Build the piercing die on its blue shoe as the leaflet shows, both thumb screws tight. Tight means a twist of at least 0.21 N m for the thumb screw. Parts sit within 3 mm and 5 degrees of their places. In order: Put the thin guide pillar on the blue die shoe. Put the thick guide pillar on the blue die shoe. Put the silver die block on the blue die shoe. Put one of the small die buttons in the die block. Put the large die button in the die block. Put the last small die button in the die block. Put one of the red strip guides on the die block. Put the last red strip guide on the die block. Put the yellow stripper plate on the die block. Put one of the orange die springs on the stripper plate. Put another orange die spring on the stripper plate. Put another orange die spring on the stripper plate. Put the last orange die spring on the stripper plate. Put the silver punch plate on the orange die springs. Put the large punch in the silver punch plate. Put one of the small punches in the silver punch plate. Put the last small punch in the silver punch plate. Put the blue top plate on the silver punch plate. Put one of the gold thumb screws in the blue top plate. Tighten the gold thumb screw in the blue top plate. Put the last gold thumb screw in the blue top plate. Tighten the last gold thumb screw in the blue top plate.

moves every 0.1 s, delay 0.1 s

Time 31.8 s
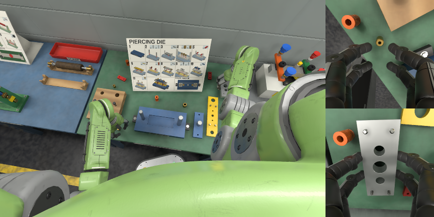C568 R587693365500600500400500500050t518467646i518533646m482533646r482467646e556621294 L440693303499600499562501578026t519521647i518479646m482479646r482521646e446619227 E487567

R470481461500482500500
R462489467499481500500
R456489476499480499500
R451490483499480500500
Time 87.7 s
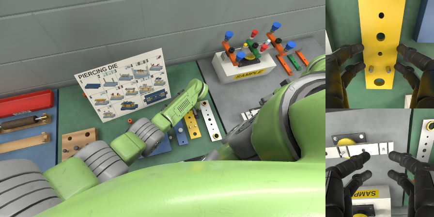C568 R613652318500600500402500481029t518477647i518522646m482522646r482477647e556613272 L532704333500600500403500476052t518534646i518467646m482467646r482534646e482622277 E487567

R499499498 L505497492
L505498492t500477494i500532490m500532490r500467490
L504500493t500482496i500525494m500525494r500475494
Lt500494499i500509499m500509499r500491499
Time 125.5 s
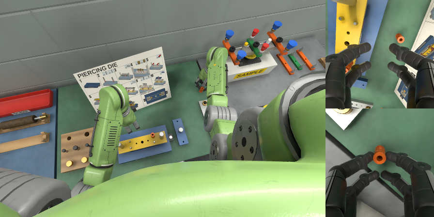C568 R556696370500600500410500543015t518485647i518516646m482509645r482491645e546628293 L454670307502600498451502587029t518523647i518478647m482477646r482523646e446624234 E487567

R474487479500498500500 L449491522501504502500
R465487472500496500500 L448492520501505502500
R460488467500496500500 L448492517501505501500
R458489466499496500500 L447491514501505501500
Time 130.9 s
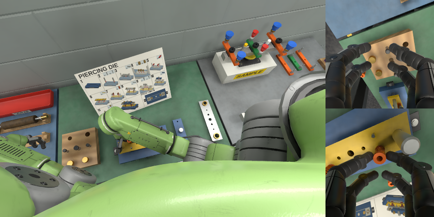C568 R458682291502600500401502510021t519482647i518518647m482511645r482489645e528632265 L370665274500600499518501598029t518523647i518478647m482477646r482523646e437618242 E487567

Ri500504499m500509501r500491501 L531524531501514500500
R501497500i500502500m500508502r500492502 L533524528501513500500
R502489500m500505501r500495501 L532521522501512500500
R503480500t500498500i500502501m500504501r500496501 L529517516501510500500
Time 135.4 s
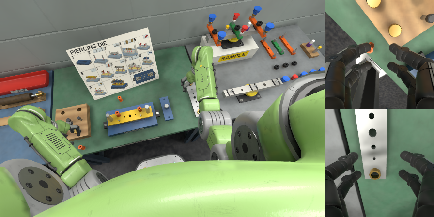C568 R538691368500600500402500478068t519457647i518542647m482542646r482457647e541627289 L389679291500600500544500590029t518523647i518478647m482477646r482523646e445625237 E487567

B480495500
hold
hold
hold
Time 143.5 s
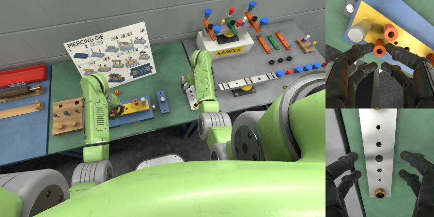C568 R539696366500600500402500478068t519457647i518542647m482542646r482457647e541629289 L437681322502600498572500569015t518515647i518484647m482489644r482510645e445627247 E487567

hold
hold
L500502499
L500504499t500496499i500506498
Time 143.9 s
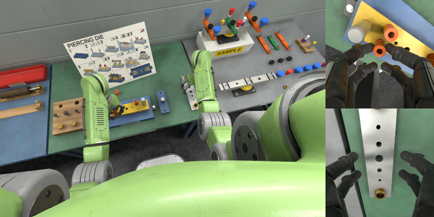C568 R539696366500600500402500478068t519457647i518542647m482542646r482457647e541629289 L437682322502600498572500569015t518515647i518484647m482489644r482510645e445627247 E487567

L500503499t500499500i500502500
Lt500501500i500499500m500499500r500501500
Lt500501500m500498500r500502500
Lt500502499i500498499m500497500r500503500
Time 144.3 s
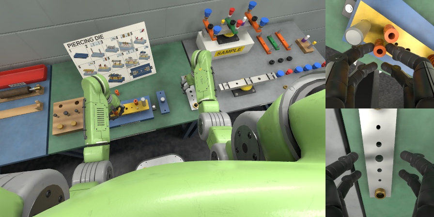C568 R539696366500600500402500478068t519457647i518542647m482542646r482457647e541629289 L437683322502600498572500569018t518517647i518483647m482488644r482511645e445628247 E487567

Lt500502500i500497500m500497500r500503500
Lt500505500i500494500m500494501r500507501
Li500495500m500493501r500508501
Li500497500m500494502r500507502
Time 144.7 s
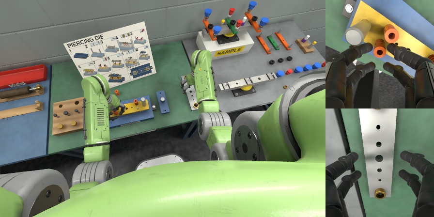C568 R539696366500600500402500478068t519457647i518542647m482542646r482457647e541629289 L437683322502600498572500569027t518521647i518478647m482483645r482517645e445628247 E487567

Lm500495501r500505501
Lt500501500m500497501r500503501
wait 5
L500498499
L500489499
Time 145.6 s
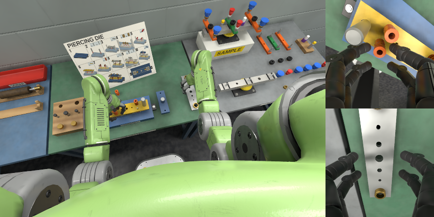C568 R539696366500600500402500478068t519457647i518542647m482542646r482457647e541629289 L437683322502600498572500569029t518523647i518478646m482478646r482522647e445628247 E487567

L500478500
L499472505500502500500
L498471511500504500500
L496480519500505500500
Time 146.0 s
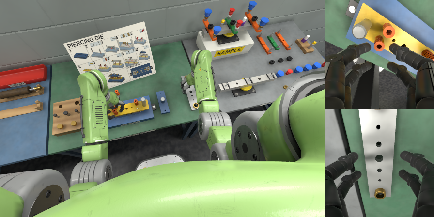C568 R539696366500600500402500478068t519457647i518542647m482542646r482457647e541629289 L436673323502600498573500568029t518523647i518478646m482478646r482522647e444624250 E487567

L494492528500507500500
L492506536500510500500
L491517542501512501500
L491526543502512501500
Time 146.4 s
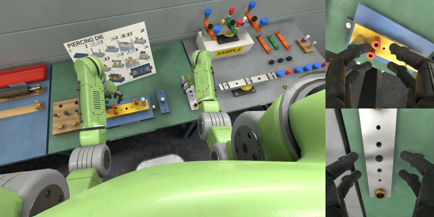C568 R539696366500600500402500478068t519457647i518542647m482542646r482457647e541629289 L434672337501600497581501558029t518523647i518478646m482478646r482522647e442621265 E487567

L492530541503511501500
L493530534503510500500
L494528527503508500500
L495522520502506500500
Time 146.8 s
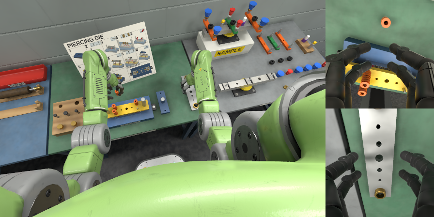C568 R539696366500600500402500478068t519457647i518542647m482542646r482457647e541629288 L430685353501600498589500545029t518523647i518478646m482478646r482522647e440621278 E487567

L497515513502504501500
L498507506
hold
hold
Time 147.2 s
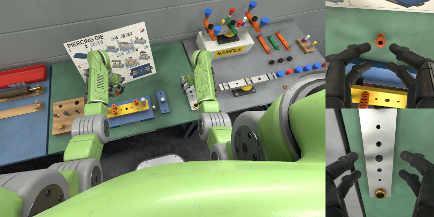C568 R539696366500600500402500478068t519457647i518542647m482542646r482457647e541629288 L429690358500600499591501540029t518523647i518478646m482478646r482522647e440620282 E487567

hold
L500507498
L500514498
L500518498
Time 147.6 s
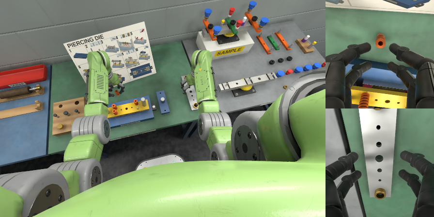C568 R539696366500600500402500478068t519457647i518542647m482542646r482457647e541629288 L429693358500600500591501541029t518523647i518478646m482478646r482522647e440621282 E487567

L500517499501500499500t500497500i500503500m500502500r500497500
L500512498t500495500i500505500m500505500r500495500
L500505499t500495500r500495500
Lt500495500i500505500m500505500r500495500
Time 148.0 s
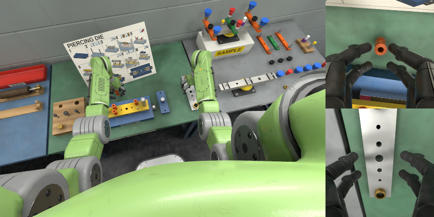C568 R539696366500600500402500478068t519457647i518542647m482542646r482457647e541629288 L429699358500600500591500541022t518519647i518481647m482481646r482519647e440623282 E487567

Lt500495500i500505500m500505500r500495500
Lt500497499i500503499m500503499r500496499
Lt500496498i500505498m500504498r500495498
hold
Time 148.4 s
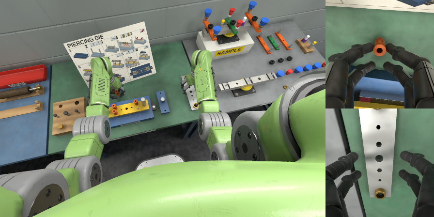C568 R539696366500600500402500478068t519457647i518542647m482542646r482457647e541629288 L429699358500600500591500541017t518516647i518483647m482486646r482514646e440623282 E487567

Lt500495499i500508498m500504499r500496499
Lt500495499
Lm500503500
hold
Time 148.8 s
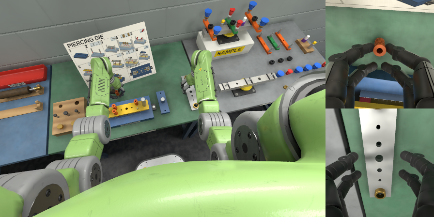C568 R539696366500600500402500478068t519457647i518542647m482542646r482457647e541629288 L429699358500600500591500541015t518515647i518484647m482490645r482509645e440623282 E487567

Lr500499500
L500498499
L501495498
L504489495500502500500
L507484492500504500500
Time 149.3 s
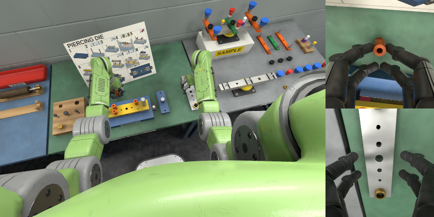C568 R539696366500600500402500478068t519457647i518542647m482542646r482457647e541629288 L430698357500600500592499540015t518515647i518484647m482491645r482508645e440623281 E487567

L513479485500506500500
L519474481500509500500
L524471476499511500500
L526469473499512500500
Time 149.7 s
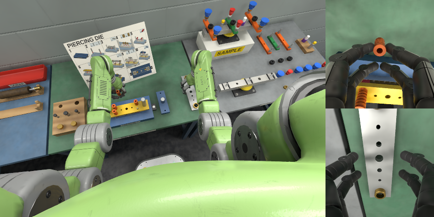C568 R539696366500600500402500478068t519457647i518542647m482542646r482457647e541629288 L436688351500600501595499530015t518515647i518484647m482491645r482508645e443624272 E487567

L528468472499513500500
L529469472499513500500
L529472471499514500500
L529477470499514500500
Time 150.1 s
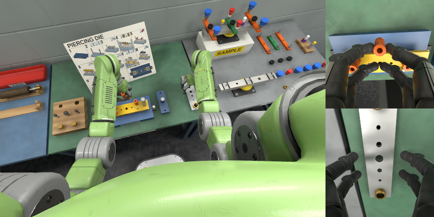C568 R539696366500600500402500478068t519457647i518542647m482542646r482457647e541629289 L448675340500600501599500512015t518515647i518484647m482491645r482508645e447622261 E487567

L528487472499513500500
L524498476499511500500
L518510482498509499500
L512517487499506499500
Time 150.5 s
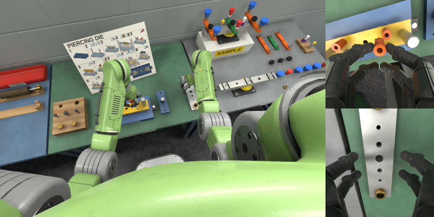C568 R539696366500600500402500478068t519457647i518542647m482542646r482457647e541629289 L459671330500600501600500494015t518515647i518484647m482491645r482508645e448622253 E487567

L506517492
L503513496500501500500
L501507498
hold
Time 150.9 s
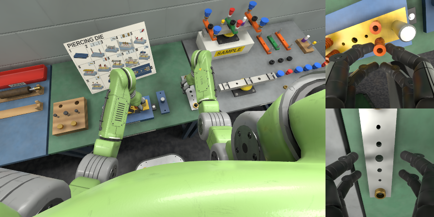C568 R539696366500600500402500478068t519457647i518542647m482542646r482457647e541629289 L462678327500600500599500489015t518515647i518484647m482491645r482508645e449625251 E487567

hold
hold
hold
L500501499
L500502500
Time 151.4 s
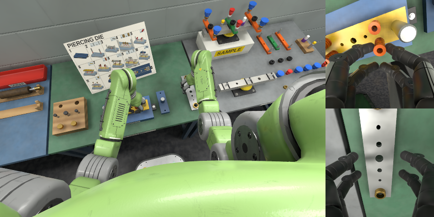C568 R539696366500600500402500478068t519457647i518542647m482542646r482457647e541629289 L462678327500600500599500490015t518515647i518484647m482491645r482508645e448625251 E487567

L500503500
L500503499
L500503499
L500503499
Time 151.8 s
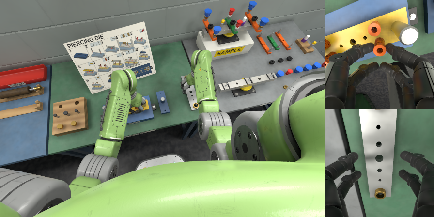C568 R539696366500600500402500478068t519457647i518542647m482542646r482457647e541629289 L462679327500600500599500490015t518515647i518484647m482491645r482508645e449625251 E487567

L500503499
L500503499
hold
hold
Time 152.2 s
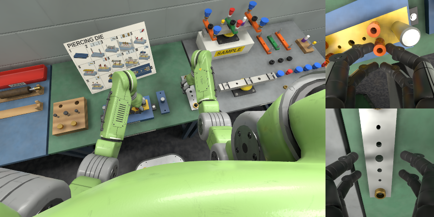C568 R539696366500600500402500478068t519457647i518542647m482542646r482457647e541629289 L462681327500600500599500490015t518515647i518484647m482491645r482508645e449626251 E487567

hold
R500506499 L499503498
R500512498 L499505498t500496499i500505498
R500515498 L500504499t500499500i500502500
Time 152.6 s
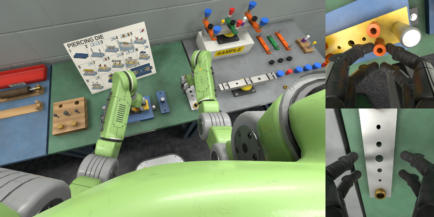C568 R539698366500600500403500478068t519457647i518542647m482542646r482457647e541629289 L462682327500600500599500490015t518515647i518484647m482491645r482508645e448626251 E487567

R500515499t500503500i500497500m500497500r500503500 Lt500501500i500499500m500499500r500501500
R499511499t500509500i500492500m500492500r500508500 Lt500501500m500498500r500502500
R499505499t500512500i500488500m500488500r500512500 Lt500502500i500498500m500497500r500503500
R500501499t500512500i500488500m500488500r500512500 Lt500503500i500497500m500497500r500503500
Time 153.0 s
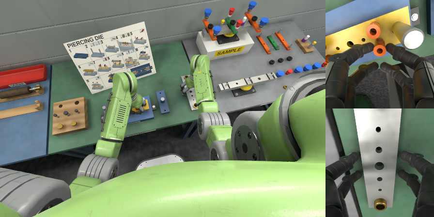C568 R539704366500600500403500478059t519463647i518538647m482538647r482462647e541630289 L462683327500600500599500490018t518517647i518483647m482490645r482509645e448626251 E487567

Rt500504499i500494499m500495499r500506499 Lt500505500i500494500m500493501r500508501
Rt500513496i500481495m500482495r500519495 Lt500505499m500491501r500510501
Rt500522493i500468489m500469490r500531490 L499498499t500503499i500497499m500492501r500509501
Rt500524493i500466489m500466489r500534489 L499489499m500494501r500506501
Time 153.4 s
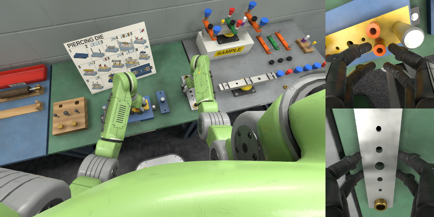C568 R539704366500600500402500478053t519465646i518534646m482534646r482465646e541630290 L462683327500600500599500490029t518522647i518478647m482482646r482518646e448626251 E487567

Rm500467489 L499479499t500501500i500499500m500495501r500504501
Ri500467489 L496472499500497500500
L491471499499494500500r500502500
L483478499499490500500
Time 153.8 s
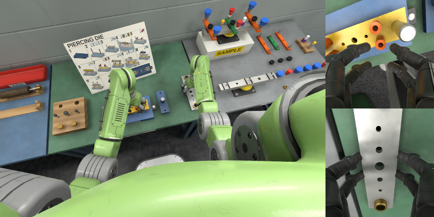C568 R539704366500600500402500478052t519466646i518534646m482534646r482466646e541630289 L460674327500600501600500492031t518523647i518477647m482477646r482523647e448623251 E487567

L475486499500485500500r500501500
L465493499500479500500
L458496499500475500500
R499498498 L452497498499471500500
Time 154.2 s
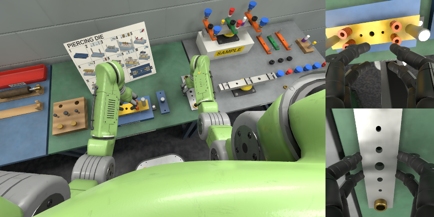C568 R539704366500600500402500478052t519466646i518534646m482534646r482466646e541630289 L448668327501600500598499518031t518523647i518476647m482477647r482524646e446622251 E487567

R498495498 L449498498500469501500
R495490497500498500500 L448498498500469501500
R490485496500495500500 L447499498500469501500
R484478495501492500500 L447501498500468501500
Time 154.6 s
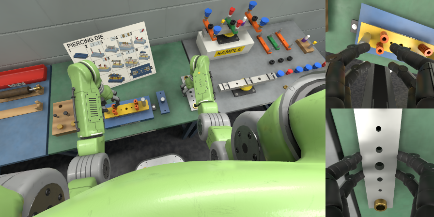C568 R537703364500600499403499476052t519466646i518534646m482534646r482466646e540630287 L426667326501600500581499559031t518524647i518476647m482477647r482524646e441622252 E487567

R477474493501489500500 L447505497500468501500
R470468490501486500500 L448509497500469501500
R466467488500484500500 L449513497500470501500
R463469487500482500500 L450515498500470501500
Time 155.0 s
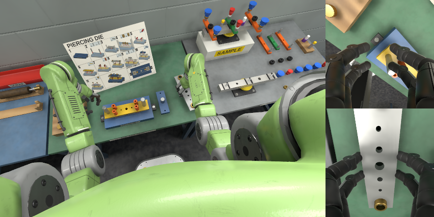C568 R527694361500600500409500459052t519466646i518534646m482534646r482466646e538629283 L404670326501600500545500589031t518524647i518476647m482477647r482524646e435624258 E487567

R462472486500482500500 L450516498500470501500
R462471487500482500500 L453515498501472501500
R463471487500481500500 L456513498501474501500
R463471486500481500500 L463511499500477501500
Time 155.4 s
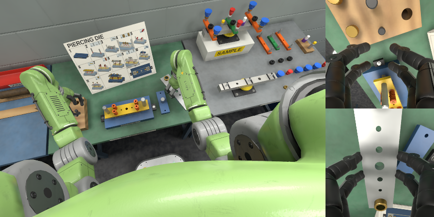C568 R512684355501600500423500436052t519466646i518534646m482534646r482466646e535626281 L384677325501600500503500600031t518524647i518476647m482476647r482524646e426625263 E487567

R463472485500482501500 L470509499500481502500
R463472486500482501500 L479506499501487502500
R463471486500481500500 L487503498501492501500
R463473486499481500500 L494501499501496501500
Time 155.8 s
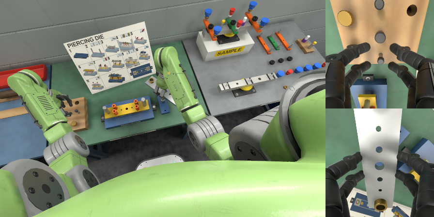C568 R496674349500600501443501418052t519466646i518534646m482534646r482466646e531622281 L372681325500600500478500598031t518524647i518476647m482476647r482524646e421624266 E487567

R464476486499482501500 L499500499
R464483486500482501500
R464489485500482501500 L502499499500500500500
R464493485500482500500
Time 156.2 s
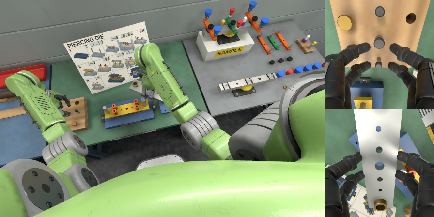C568 R480667343500600500468500405052t519466646i518534646m482534646r482466646e525619282 L371682325500600500476500597031t518524647i518476647m482476647r482524646e421625266 E487567

R464494486500482500500
R464495486500481501500 L501498498
R465495486500482501500
R466494486500483501500e482492503
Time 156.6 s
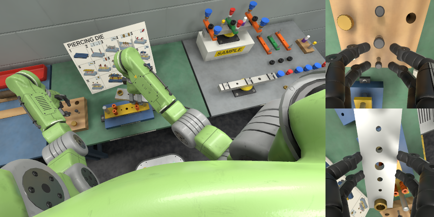C568 R464667337501600500495500400052t519466646i518534646m482534646r482466646e517617284 L371682325500600500476500597031t518524647i518476647m482476647r482524646e421624266 E487567

R469495486500484501500e482492503
R473496488500486501500e484493503
R479497491501489501500e487495502
R486497494501492501500e491496502
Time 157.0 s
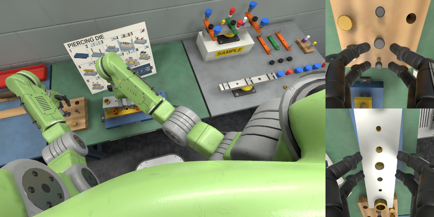C568 R451668332501600500518499402052t519466646i518534646m482534646r482466646e510615285 L371682325500600500476500597031t518524647i518476647m482476647r482524646e422625266 E487567

R492497496500495501500e494497502
Re497498502
hold
R502495499
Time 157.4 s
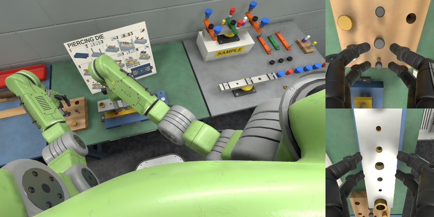C568 R448668331500600500524500403052t519466646i518534646m482534646r482466646e509614285 L371681325500600500476500597031t518524647i518476647m482476647r482524646e422624266 E487567

hold
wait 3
R502494499 L502498499
hold
R502494498
